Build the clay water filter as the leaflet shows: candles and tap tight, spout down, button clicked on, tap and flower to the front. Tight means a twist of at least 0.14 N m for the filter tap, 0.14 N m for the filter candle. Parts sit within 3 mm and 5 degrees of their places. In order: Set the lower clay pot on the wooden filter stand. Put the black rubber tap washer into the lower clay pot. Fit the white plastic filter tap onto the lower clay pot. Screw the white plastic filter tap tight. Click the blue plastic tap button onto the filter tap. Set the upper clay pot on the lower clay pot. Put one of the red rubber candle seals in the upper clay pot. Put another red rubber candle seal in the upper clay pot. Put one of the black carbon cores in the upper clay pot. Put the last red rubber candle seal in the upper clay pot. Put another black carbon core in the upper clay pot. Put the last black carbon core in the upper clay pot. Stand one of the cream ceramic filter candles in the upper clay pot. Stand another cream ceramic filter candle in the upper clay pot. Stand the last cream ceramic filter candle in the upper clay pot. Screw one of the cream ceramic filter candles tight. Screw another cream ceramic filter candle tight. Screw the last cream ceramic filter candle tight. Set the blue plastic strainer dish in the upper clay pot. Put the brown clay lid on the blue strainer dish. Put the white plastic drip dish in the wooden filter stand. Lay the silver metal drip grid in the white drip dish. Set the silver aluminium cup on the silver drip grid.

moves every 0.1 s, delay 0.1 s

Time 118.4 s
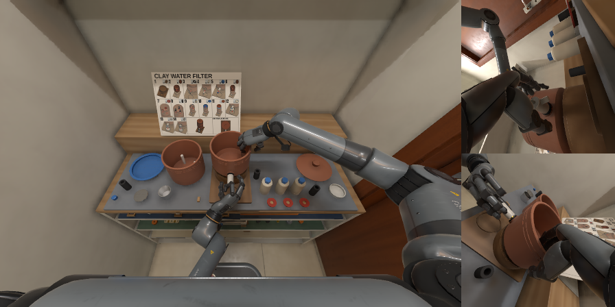C550 R524630365502597523400503499036t517520623i526573625m506574624r485573621e605577289 L502648332498498600413549499068t517495623i527411625m506410624r487460567e453621209 E500550

Lt500494500i500505500m500505500
Lt500495500i500505500m500505500
Lt500495500i500505500m500505500
Lt500496500i500505500m500505500
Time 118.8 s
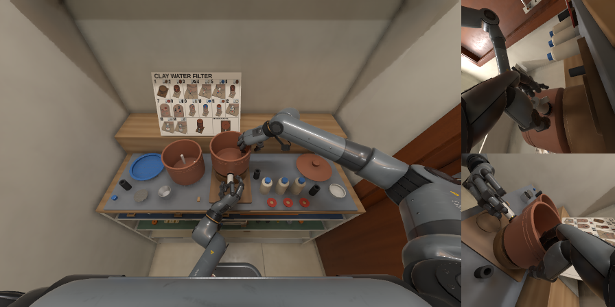C550 R524630365502597523400503499036t517520623i526573625m506574624r485573621e605577289 L502648332498498600413549499055t517488623i527417625m506416624r487460567e453621208 E500550

Lt500496500i500505500m500505500
Lt500496500i500505500m500505500
Li500505500m500505500
Lt500496500i500505500m500505500
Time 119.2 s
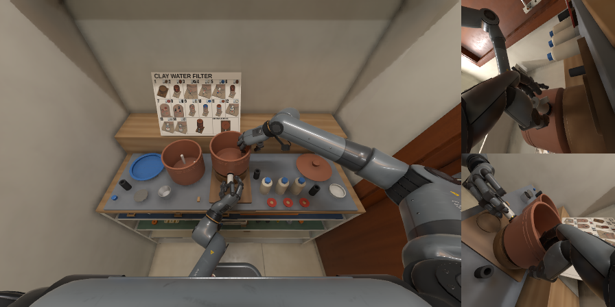C550 R524630365502597523400503499036t517520623i526573625m506574624r485573621e605577289 L502648332498498600413549499045t517484623i526423625m506422624r487460567e453621208 E500550

Li500505500m500505500
Lt500497500i500505500m500505500
Lt500497500i500505500m500505500
Lt500497500i500505500m500505500
